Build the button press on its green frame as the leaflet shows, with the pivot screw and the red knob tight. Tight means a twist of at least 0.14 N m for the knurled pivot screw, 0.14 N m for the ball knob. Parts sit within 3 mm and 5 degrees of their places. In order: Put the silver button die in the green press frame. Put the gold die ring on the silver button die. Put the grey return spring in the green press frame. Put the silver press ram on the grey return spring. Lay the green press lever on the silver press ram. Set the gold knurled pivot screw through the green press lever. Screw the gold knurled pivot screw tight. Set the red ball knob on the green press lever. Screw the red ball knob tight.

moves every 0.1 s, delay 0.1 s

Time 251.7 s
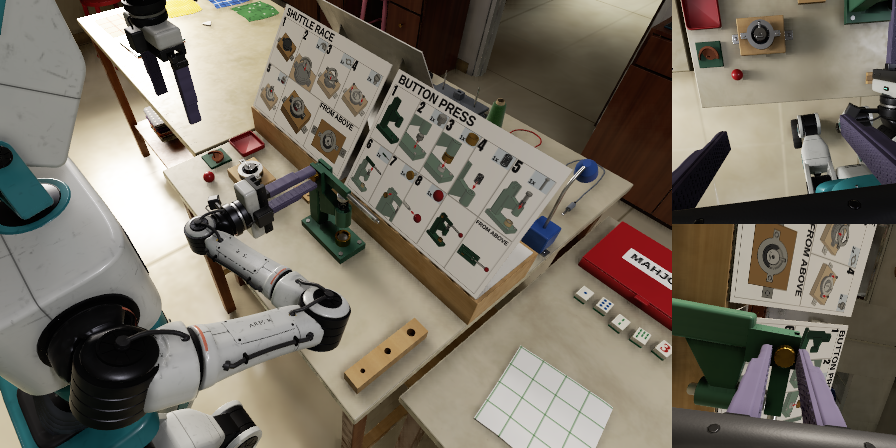C549 R485660425578500562498400503025e490658337 L416625440500600500567500426128e341566441

R500500500500500500496
hold
R500501500500500500496
hold
R500500500
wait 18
R500500500506500505500
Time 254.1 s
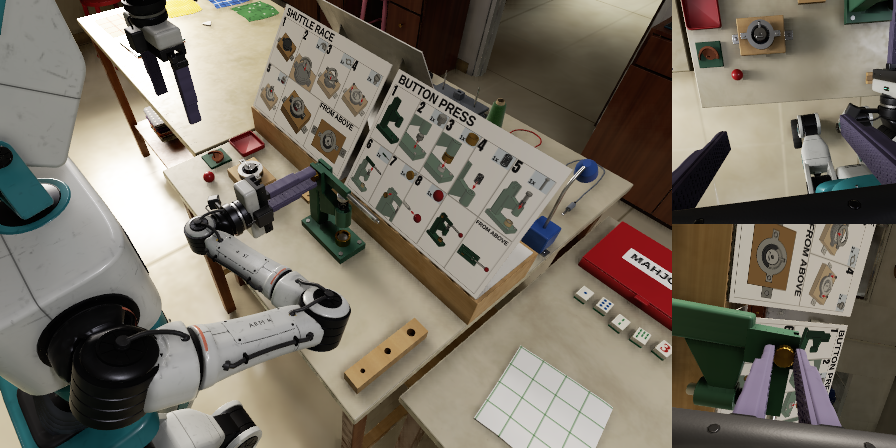C549 R485660425578500562498400503022e490658337 L416625440500600500567500426128e341566441

R500500500518500514500
R500500500528500522500
R500500500531500524500
R501500500531500524500
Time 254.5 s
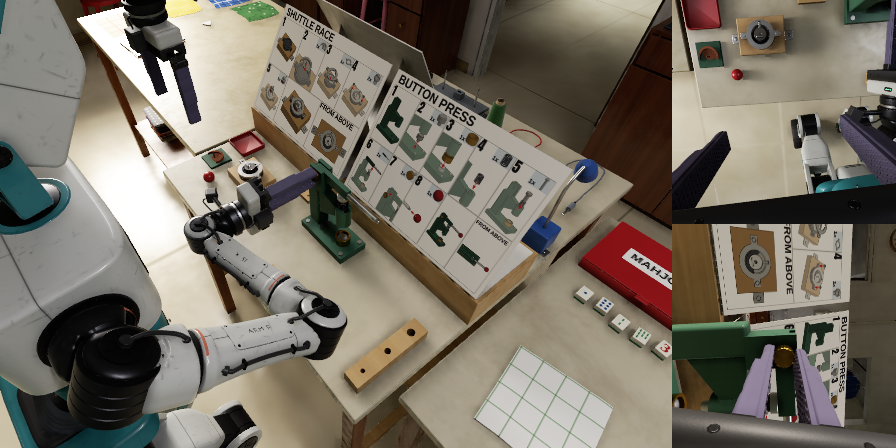C549 R485660425578500562517404479023e488664334 L416625440500600500567500426128e341566441

R501500500531499524500
R500500500531499524500
R500500500531500524500
R500500500531500524500
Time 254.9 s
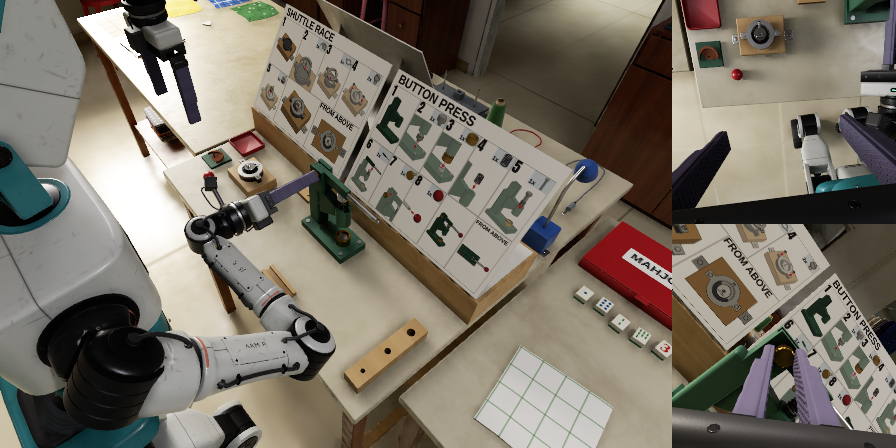C549 R485660425578500563548436440023e482673330 L416625440500600500567500426128e341566441

R501500500527500521500
R501500500519500514500
R501500500513500509500
R500500500510500508500
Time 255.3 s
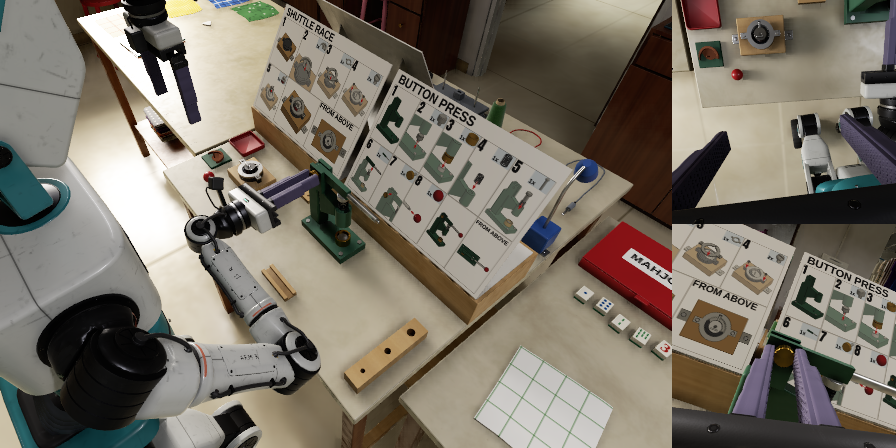C549 R485660425578499562561480423022e476680327 L416625440500600500567500426128e341566441

R500500500510500508500
R500500500510500508500
R500500500510500508500
R500500500511500508500
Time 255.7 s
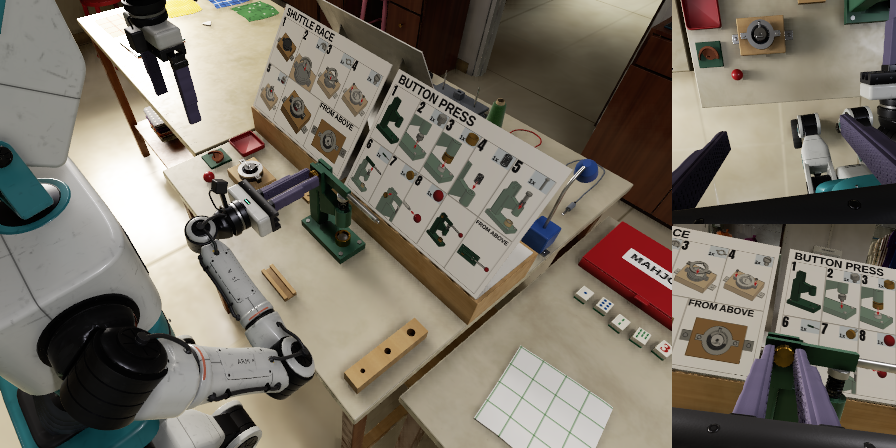C549 R485660425578499562562499422022e474682326 L416625440500600500567500426128e341566441

R501500500511500508500
R501500500514500511506
R500500500522500517500
R500500500529500522500
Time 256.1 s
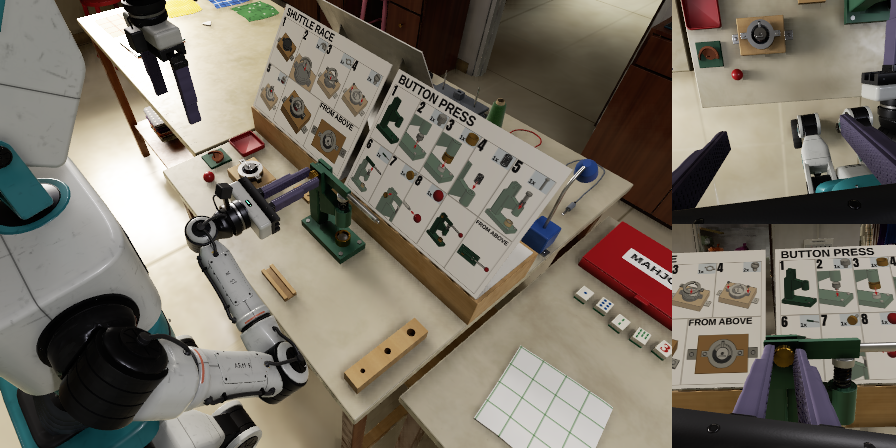C549 R485660425578499562561522424022e471685325 L416625440500600500567500426128e341566441

R500500501531500524500
R500500501531500524500
R500500500531500523500
R500500500527500520500
